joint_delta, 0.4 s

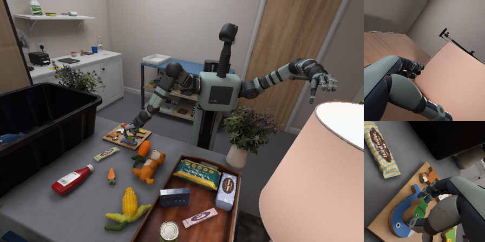R joints 129 18 -34 112 21 -9 76, 308 -556 61, 0 0 -100, -41 -91 0, 35, tips 12 15 104, 20 63 105, 6 62 105, -8 36 47. L joints 156 41 41 87 10 -4 -47, 638 197 538, 69 -29 -66, -61 25 -75, 81, tips 13 10 103, 18 -89 104, 3 -89 105, -11 -90 102. Torso joints 644. Base. Camera 1247 -355 758, -86 9 -51, 5 99 9

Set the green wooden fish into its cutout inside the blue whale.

R482507509493501509508485t501513497i498492499m500494499r500500500 B500500500
